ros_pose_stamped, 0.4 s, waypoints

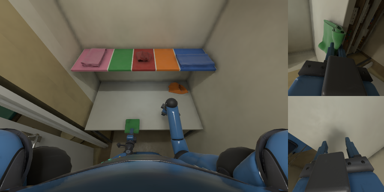R 487 -181 935, 24 -1 -97, 84 -50 21, 60. L 346 105 835, 86 0 -51, -51 0 -86, 15. Base. Head 0 54. Camera 103 0 1696, 58 0 -81, 0 -100 0
right_pose: {position: {x: 0.4870, y: -0.1814, z: 0.9352}, orientation: {x: 0.859, y: 0.497, z: 0.105, w: 0.064}}
right_gripper: {position: 0.0598}
left_pose: {position: {x: 0.3456, y: 0.1049, z: 0.8350}, orientation: {x: -0.613, y: 0.617, z: -0.350, w: 0.348}}
left_gripper: {position: 0.0150}
base: {forward: 0.0000, left: 0.0000, turn_left: 0.000}
head: {pan: 0.001, tilt: 0.948}

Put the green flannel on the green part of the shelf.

right_pose: {position: {x: 0.4869, y: -0.1813, z: 0.9354}, orientation: {x: 0.859, y: 0.497, z: 0.105, w: 0.064}}
left_pose: {position: {x: 0.3492, y: 0.1049, z: 0.8487}, orientation: {x: -0.610, y: 0.614, z: -0.355, w: 0.354}}
left_gripper: {position: 0.0078}
base: {forward: 0.0000, left: -0.0001, turn_left: 0.000}
